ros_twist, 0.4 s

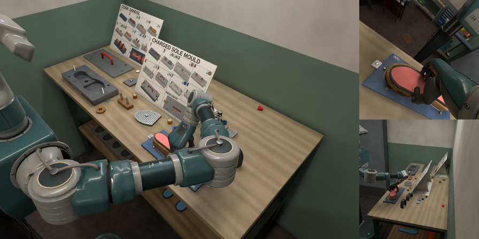R 467 -115 50, 0 -3 -100, -100 0 0, 23, tips 16 20 107, 17 73 107, 6 43 74, -10 40 66, -21 39 59. Base. Camera 46 -519 772, 52 52 -68, 70 -71 -1

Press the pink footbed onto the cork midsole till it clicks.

twist: {linear: {x: -0.002, y: 0.000, z: -0.006}, angular: {x: 0.00, y: 0.00, z: 0.00}}
gripper: {position: 0.023}
thumb: {thumb_x: 0.000, thumb_y: 0.000, thumb_z: 0.000}
index: {index_x: 0.000, index_y: 0.000, index_z: 0.000}
middle: {middle_x: 0.000, middle_y: 0.000, middle_z: 0.000}
ring: {ring_x: 0.000, ring_y: 0.000, ring_z: 0.000}
little: {little_x: 0.000, little_y: 0.000, little_z: 0.000}
cmd_vel: {linear: {x: 0.000, y: 0.000}, angular: {z: 0.000}}
